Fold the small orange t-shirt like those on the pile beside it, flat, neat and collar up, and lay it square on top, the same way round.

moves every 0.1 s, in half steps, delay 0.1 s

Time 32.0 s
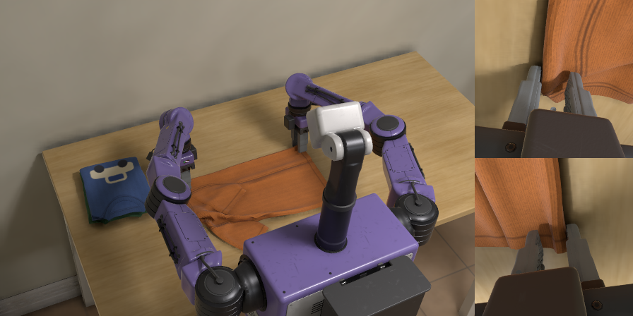C545 R557865631508598485456517588028e606799575 L470865587508598484544483412028e468796513

R500444503506500501500 L500444503
R501454502504500502500 L498456501504500502500
L500478500
R500494500
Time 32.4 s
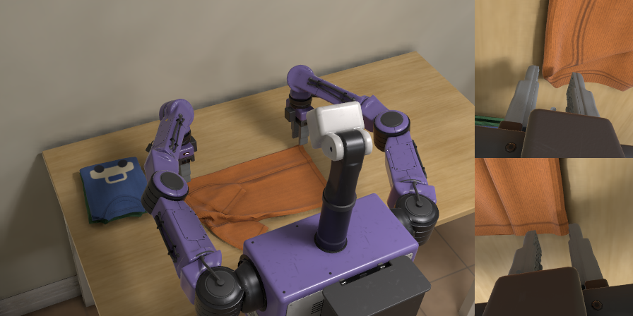C545 R557856632507599488456514589032e608794575 L470856588506599487545486412032e466791512

L500500500
hold
R499498498500500500505e498506501 L502498499500500500505
R503490493e512502499 L507488493
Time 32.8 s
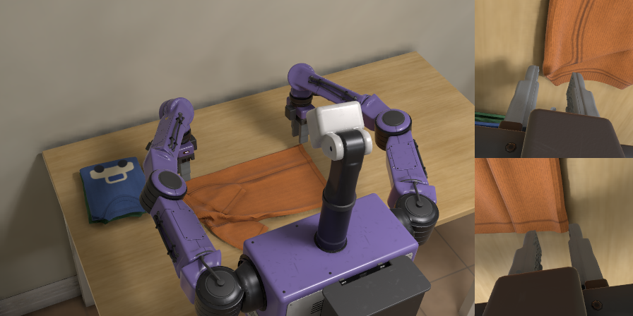C545 R557856632506599488456514589032e609794575 L470856588506599488545486412032e466790512

R506478488503500500500 L514476485503500500500e473480482
R510466483504500502500 L520462476504500502500
R513460476504500502503 L527458469507500503503
R514460468505500504500 L532458462
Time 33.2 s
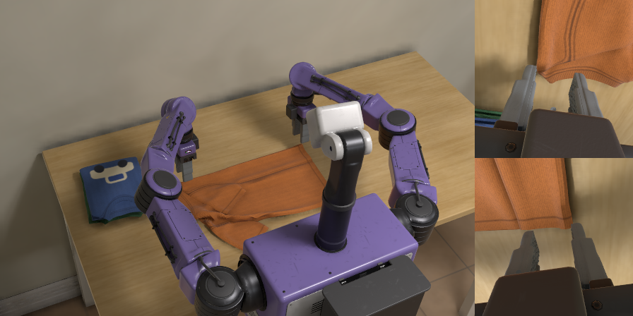C545 R558853630506599489456513589037e612793575 L472852586505599489545488411037e462787509

R518466463505500504505 L540466457506500501505
R521474458507500503500 L547476449505500504500
R527482451507500503506 L555484443505500504506e468464462
R530488442505500504500 L562488436507500503500e471468462
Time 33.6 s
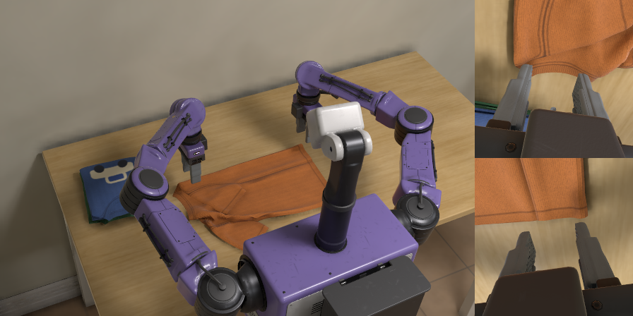C545 R561846625504600493456508589045e622789574 L478846579503600493545492411045e456779503

R532490435505500504506 L567490433507500503506e475470464
R533492430505500504500 L572492429507500503500e482468468
R537492427505500504506 L576494427504500502506e489468474
R538494426504500502500 L576496427504500502500e494470477
